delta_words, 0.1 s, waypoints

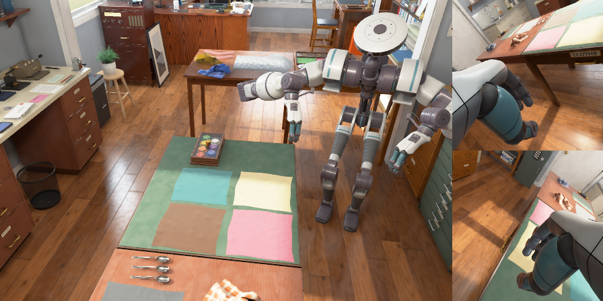R 320 864 1446, 0 100 0, -10 0 -99, 34, tips 21 31 153, 30 85 154, 6 85 154. L 731 892 1228, -12 99 -4, 76 12 64, 30, tips 22 -33 153, 30 -82 154, 6 -85 154. Base. Camera 1849, 0 55 84, 100 0 0

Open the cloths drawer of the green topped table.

R down 1 near 1 tipaway 0 open 1t500500500i500499500m500500500 L left 31 down 25 tipnear 3 cw 4 tipleft 8 close 3t500499500i500500500m500501500 B500500500
